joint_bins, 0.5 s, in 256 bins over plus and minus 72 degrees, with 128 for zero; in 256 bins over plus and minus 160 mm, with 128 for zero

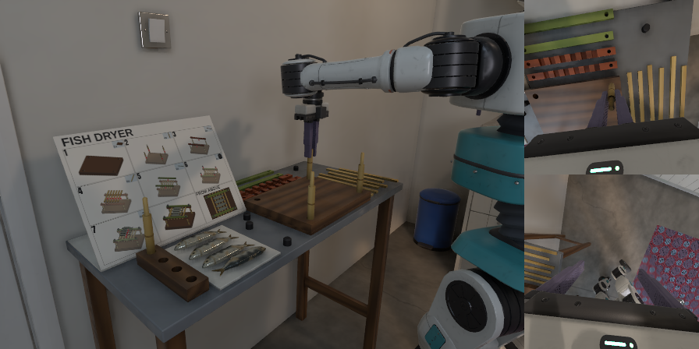R joints 102 66 -78 126 -73 105 -68, 340 -271 263, 0 0 -100, -77 -64 0, 128. L joints 84 39 -84 73 85 -91 65, 562 274 121, 0 0 -100, 52 -85 0, 16. Torso joints 380. Base. Camera -481 731 412, 92 -25 -31, -27 -96 0

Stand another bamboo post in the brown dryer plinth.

128 128 128 128 128 128 128 255 127 128 128 127 127 129 128 1 128 128 128 128
